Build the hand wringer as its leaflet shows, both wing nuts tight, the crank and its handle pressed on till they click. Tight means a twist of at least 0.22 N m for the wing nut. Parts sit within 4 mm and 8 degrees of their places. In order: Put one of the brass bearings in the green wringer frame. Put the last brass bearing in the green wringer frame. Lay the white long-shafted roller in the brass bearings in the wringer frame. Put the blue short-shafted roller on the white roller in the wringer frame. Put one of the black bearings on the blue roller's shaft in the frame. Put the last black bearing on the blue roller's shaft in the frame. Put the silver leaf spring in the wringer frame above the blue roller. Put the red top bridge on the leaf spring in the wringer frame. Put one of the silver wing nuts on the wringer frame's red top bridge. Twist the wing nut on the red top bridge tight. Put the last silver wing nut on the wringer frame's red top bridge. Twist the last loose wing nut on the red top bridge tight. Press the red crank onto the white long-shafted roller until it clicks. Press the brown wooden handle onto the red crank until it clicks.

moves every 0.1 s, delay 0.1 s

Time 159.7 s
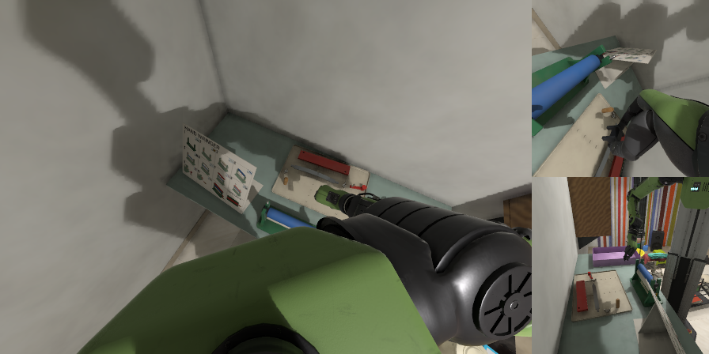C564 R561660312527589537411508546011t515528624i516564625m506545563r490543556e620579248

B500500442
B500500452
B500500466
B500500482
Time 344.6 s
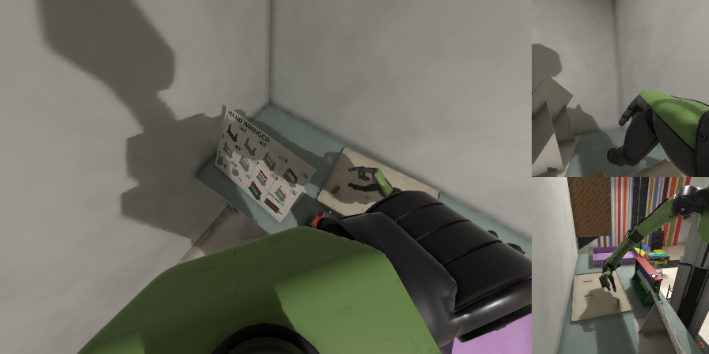C564 R589656332418548532491435576029t515517624i515577626m506544574r490540566e609600254

B500500541
B500500530
R501500499 B500500519
hold
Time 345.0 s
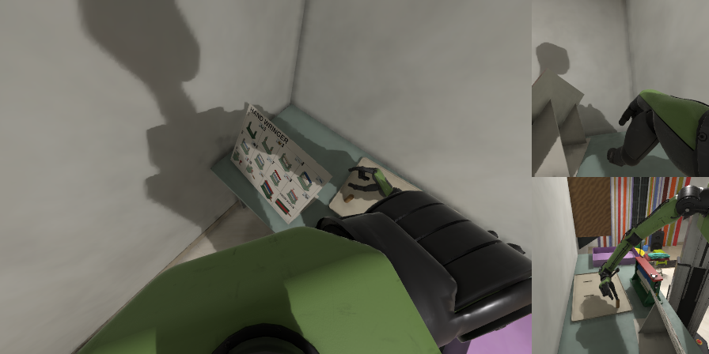C564 R589656332418548532491435576029t515517624i515577626m506544574r490540566e609600256

R501500499
hold
hold
hold
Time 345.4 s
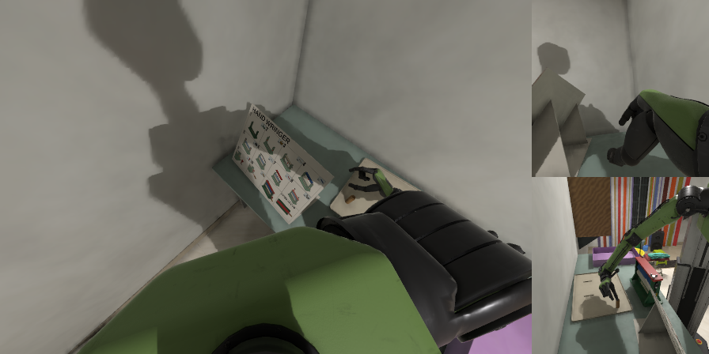C564 R589657331418548532492435576029t515517624i515577626m506544574r490540566e609600257

hold
R500496500e500496500
R500489500e500490500
R500482500e500482500
R499477499e501478500
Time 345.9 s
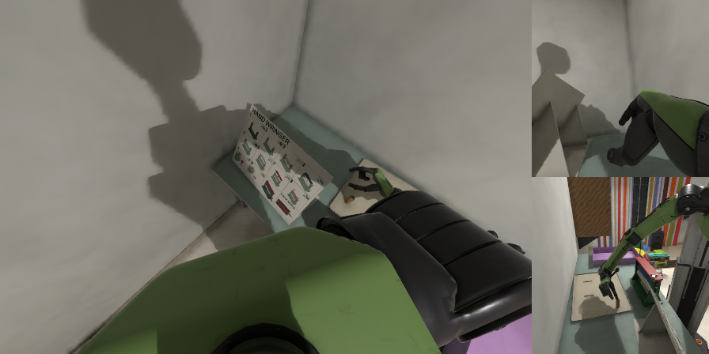C564 R589657332418548532492435576029t515517624i515577626m506544574r490540566e609600257

R499472499e502475501
R499472499e502475501
R500476499e501477500
R500477499e500478500
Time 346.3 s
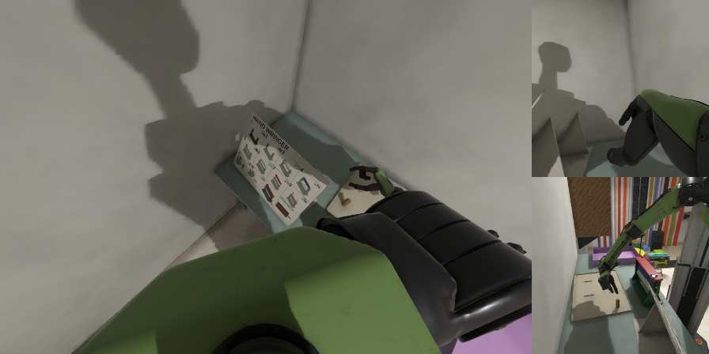C564 R589655332418548531491435576029t515517624i515577626m506544574r490540566e609599257

R499476499e500478500
R499475499e501478500
R499476499e500478500
R499477499e500478500
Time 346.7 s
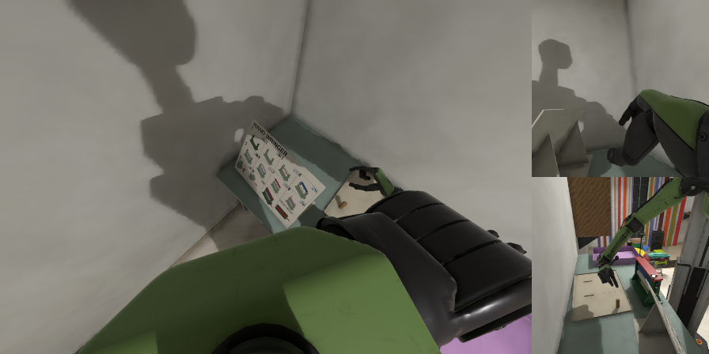C564 R589655332418548531491435576029t515517624i515577626m506544574r490540566e609599257

R499480499e499480499
R499485500e498484499
R500493500
hold
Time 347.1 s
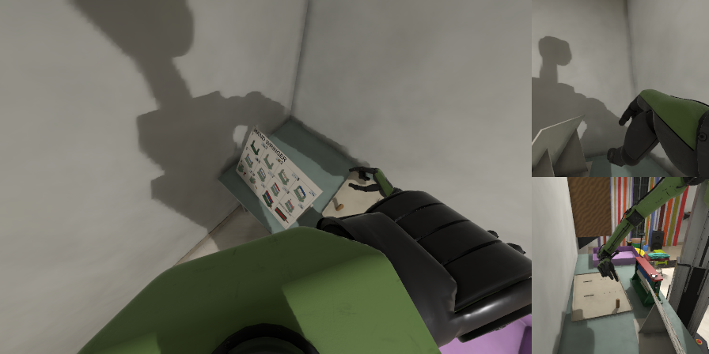C564 R589656331418548532491435576029t515517624i515577626m506544574r490540566e609600257

hold
hold
hold
R498505496502499489500t500498500i500503500
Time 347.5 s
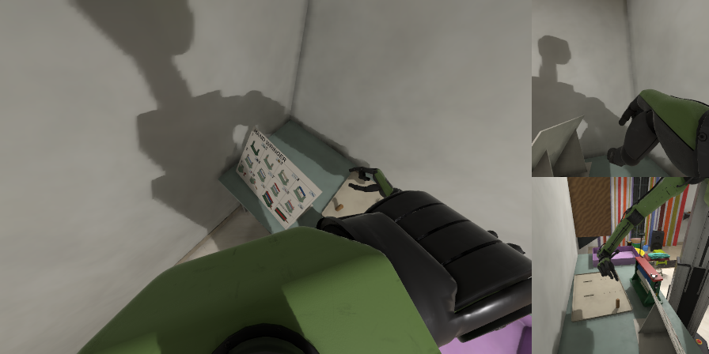C564 R589657331418548532492435576029t515517624i515577626m506544574r490540566e609600257

R496511491504498478500t500489500i500511500
R497514489505497475500t500486500i500514500
R498515489506496475500
R498516490506495476500
